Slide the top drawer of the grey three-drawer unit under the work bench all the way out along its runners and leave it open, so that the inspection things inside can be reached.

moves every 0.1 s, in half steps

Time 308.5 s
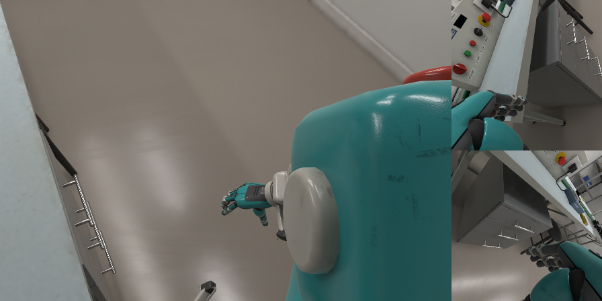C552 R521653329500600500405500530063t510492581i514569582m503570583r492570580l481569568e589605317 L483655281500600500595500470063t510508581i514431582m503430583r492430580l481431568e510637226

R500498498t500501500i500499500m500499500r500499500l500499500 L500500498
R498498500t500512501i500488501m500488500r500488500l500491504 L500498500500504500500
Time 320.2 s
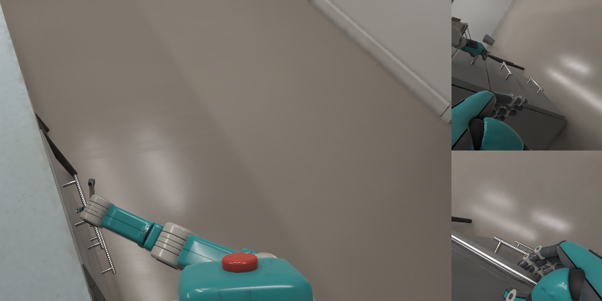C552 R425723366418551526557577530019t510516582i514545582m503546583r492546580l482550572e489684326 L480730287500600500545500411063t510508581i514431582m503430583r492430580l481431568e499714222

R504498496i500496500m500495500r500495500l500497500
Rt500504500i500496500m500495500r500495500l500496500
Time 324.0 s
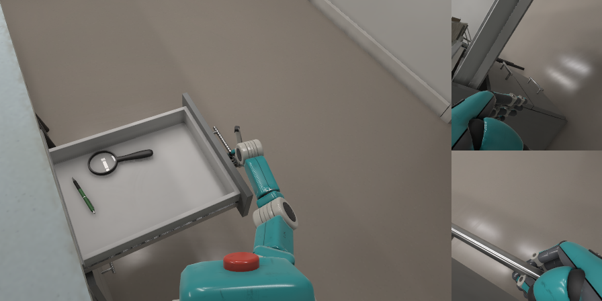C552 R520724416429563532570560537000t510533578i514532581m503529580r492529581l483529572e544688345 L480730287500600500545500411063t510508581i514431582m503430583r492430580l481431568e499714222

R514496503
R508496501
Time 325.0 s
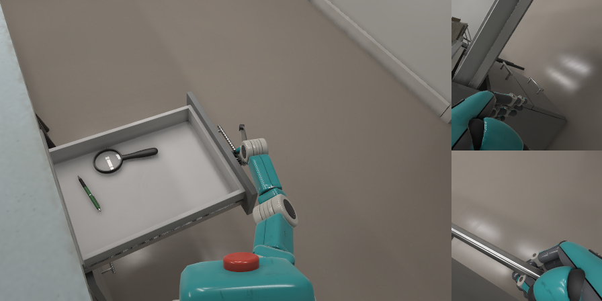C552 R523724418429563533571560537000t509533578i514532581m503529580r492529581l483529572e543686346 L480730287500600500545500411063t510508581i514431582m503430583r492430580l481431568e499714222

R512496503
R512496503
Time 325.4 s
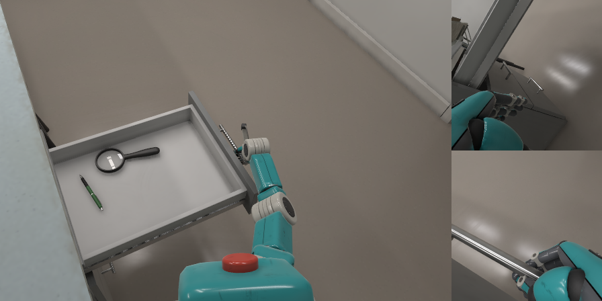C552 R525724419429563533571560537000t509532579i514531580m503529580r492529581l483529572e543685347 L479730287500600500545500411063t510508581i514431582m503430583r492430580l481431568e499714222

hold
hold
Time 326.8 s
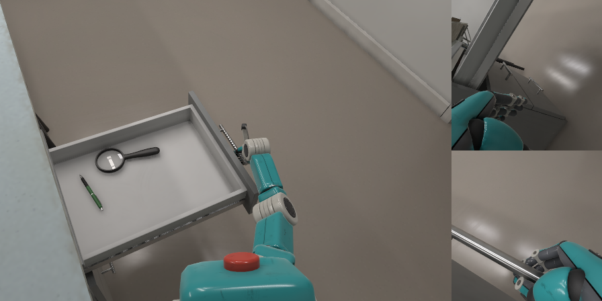C552 R525724419430563533571560537000t510530579i514536581m503531579r492532580l483532571e543686347 L480730287500600500545500411063t510508581i514431582m503430583r492430580l481431568e499714222

Rt499482503i500509501m500514503r500513501l499515501
Rt500488503i499508502m500512503r501508500l500511500
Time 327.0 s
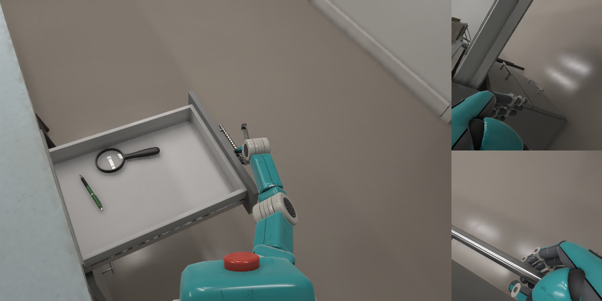C552 R525724419430563533571560537011t509520581i515542582m503539581r491542581l481544572e543686347 L480730287500600500545500411063t510508581i514431582m503430583r492430580l481431568e499714222

Rr501505499l500504500
Ri500502500r500503499
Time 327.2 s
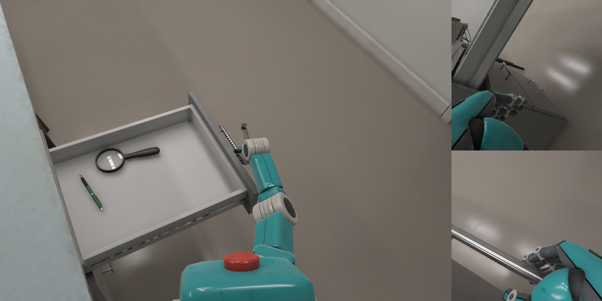C552 R525724419430563533571560537021t510515582i514546583m503545583r492545581l482547572e543686347 L480730287500600500545500411063t510508581i514431582m503430583r492430580l481431568e499714222

Ri500501500l500501500
Rm500501500
R500496496t500498500i500504500m500504500r500503500l500503500
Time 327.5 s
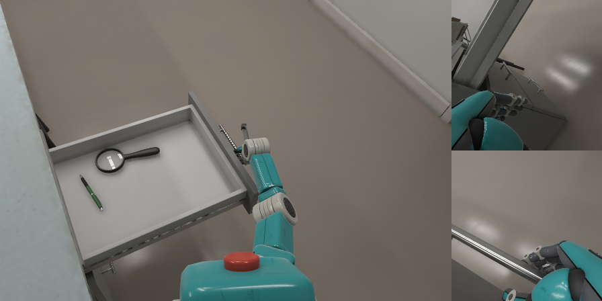C552 R525724419429563533571560537022t510515582i514546583m503546583r492547580l482548572e543686347 L480730287500600500545500411063t510508581i514431582m503430583r492430580l481431568e499714222

R505494494i500503500
R513490493t500495500i500505500m500505500r500505500l500505500
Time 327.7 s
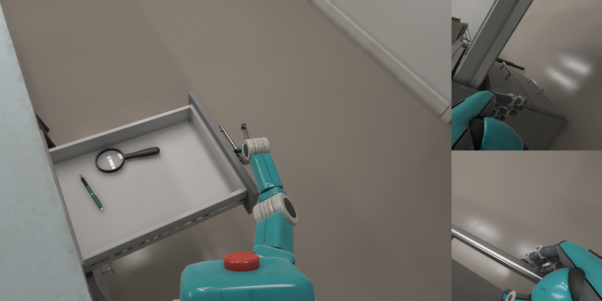C552 R525723419429563533571560537026t510514582i514549583m503549583r492549580l482550572e544686347 L480730287500600500545500411063t510508581i514431582m503430583r492430580l481431568e499714222

R521482488
R532474483t500495500i500504500m500504500r500504500l500504500
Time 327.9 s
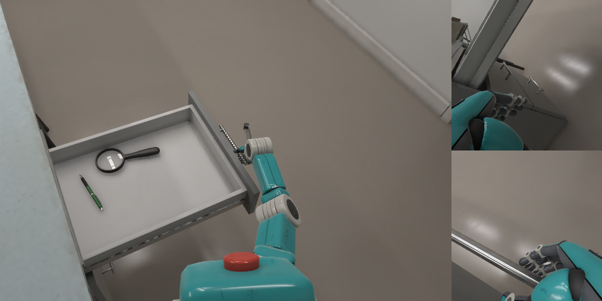C552 R527722418429563533571560537031t510511582i514551583m503552583r492552580l482553572e546686346 L480730287500600500545500411063t510508581i514431582m503430583r492430580l481431568e499714222

R545468476t500497500
R555466471
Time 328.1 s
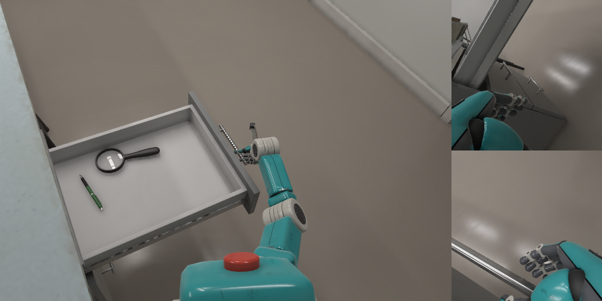C552 R532719416429563533571560537035t510508582i514553583m503553583r492554580l482555572e550687344 L480730287500600500545500411063t510508581i514431582m503430583r492430580l481431568e499714222

R561466470
R561468470
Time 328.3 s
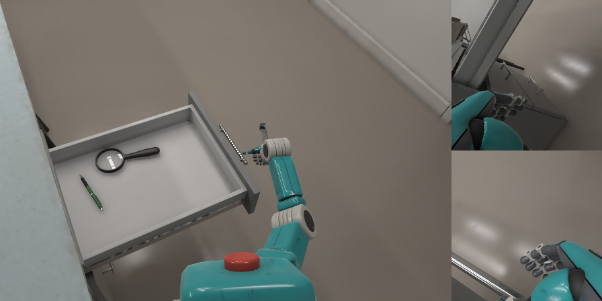C552 R538715412429563533571560537036t510508582i514554583m503554583r492554580l482556572e555688341 L480730287500600500545500411063t510508581i514431582m503430583r492430580l481431568e499714222

R553476475
R540484480
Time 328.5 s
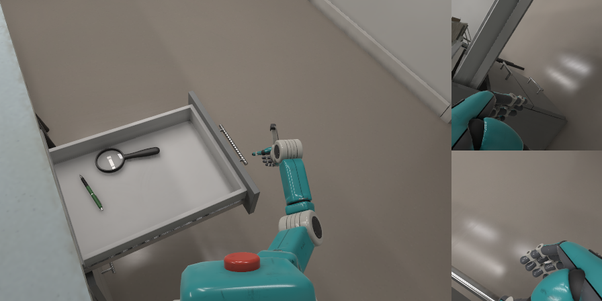C552 R544713410429563533571560537036t510508582i514554583m503554583r492554580l482556572e558688338 L480730287500600500545500411063t510508581i514431582m503430583r492430580l481431568e499714222

R521490488
hold
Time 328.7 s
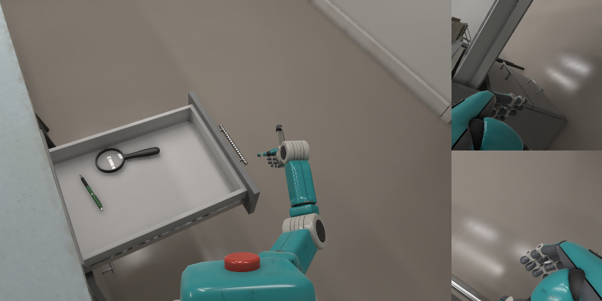C552 R546712408429563533571560537036t510508582i514554583m503554583r492554580l482556572e560688337 L480730287500600500545500411063t510508581i514431582m503430583r492430580l481431568e499714222

hold
hold
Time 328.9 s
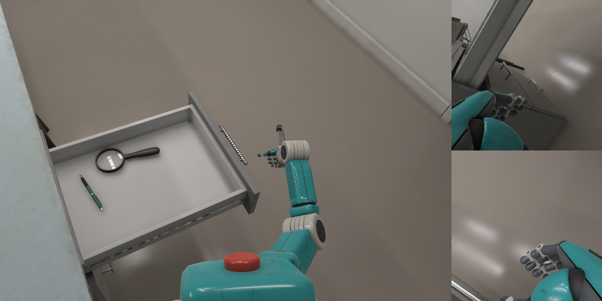C552 R546712408429563533571560537036t510508582i514554583m503554583r492554580l482556572e560688337 L480730287500600500545500411063t510508581i514431582m503430583r492430580l481431568e499714222

hold
hold
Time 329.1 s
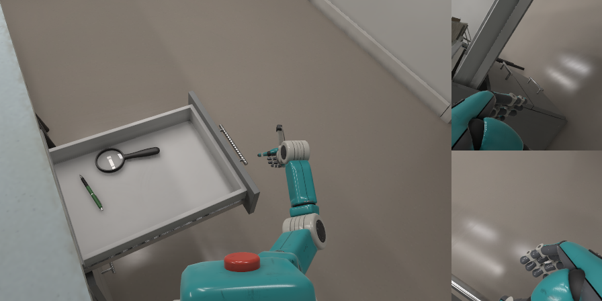C552 R546712408429563533571560537036t510508582i514554583m503554583r492554580l482556572e560688337 L480730287500600500545500411063t510508581i514431582m503430583r492430580l481431568e499714222

hold
hold
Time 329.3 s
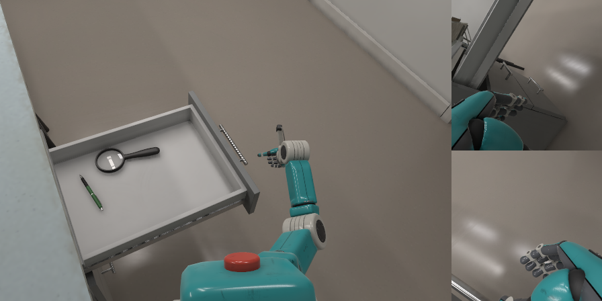C552 R546712408429563533571560537036t510508582i514554583m503554583r492554580l482556572e560688337 L480730287500600500545500411063t510508581i514431582m503430583r492430580l481431568e499714222

hold
hold
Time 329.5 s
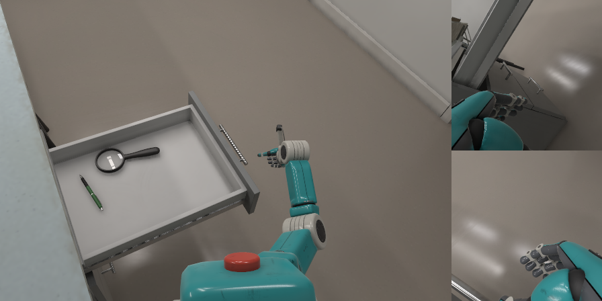C552 R546712408429563533571560537036t510508582i514554583m503554583r492554580l482556572e560688337 L480730287500600500545500411063t510508581i514431582m503430583r492430580l481431568e499714222

done
